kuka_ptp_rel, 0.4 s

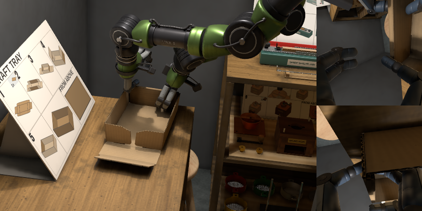R joints -35 7 78 -39 -96 -41, 499 -44 834, 36 2 -93, 10 99 6, 3, tips 0 -12 128, 12 9 128, -12 9 131. L joints -18 28 59 13 -81 -96, 571 -80 919, -24 -76 -60, 31 53 -79, 41, tips 0 30 131, 12 -28 130, -12 -28 130. Torso joints 743. Camera 404 1418 1642, 6 -87 -48, -99 -10 6

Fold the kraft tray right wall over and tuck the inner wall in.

R: GRIP(0.0)
R: SET_thumb({thumb_x 0.0, thumb_y -5.7, thumb_z 4.7})
R: SET_index({index_x 0.0, index_y 2.5, index_z 1.9})
R: SET_middle({middle_x 0.0, middle_y 3.7, middle_z 3.3})
L: PTP_REL {A1 0.20, A2 0.77, A3 -3.13, A4 0.16, A5 2.07, A6 -1.22}
L: GRIP(39.9)
